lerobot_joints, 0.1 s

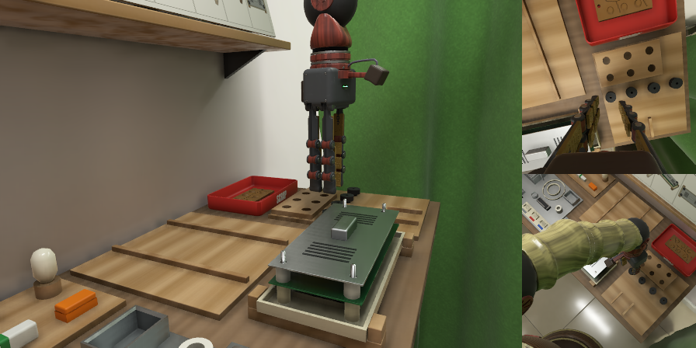R joints 37 20 35 88 1 38 11, 484 -339 905, -1 1 -100, -75 -66 -1, 38. Torso joints 255. Camera 705 248 1056, -16 -96 -22, -98 18 -3
{"j1.pos": 37.0, "j2.pos": 20.0, "j3.pos": 35.2, "j4.pos": 87.8, "j5.pos": 0.8, "j6.pos": 37.5, "j7.pos": 11.0, "grip.pos": 29, "t1.pos": 255.0}

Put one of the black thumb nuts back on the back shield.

{"j1.pos": 37.2, "j2.pos": 21.9, "j3.pos": 36.2, "j4.pos": 87.1, "j5.pos": -0.2, "j6.pos": 35.0, "j7.pos": 2.8, "grip.pos": 29, "t1.pos": 255.0}
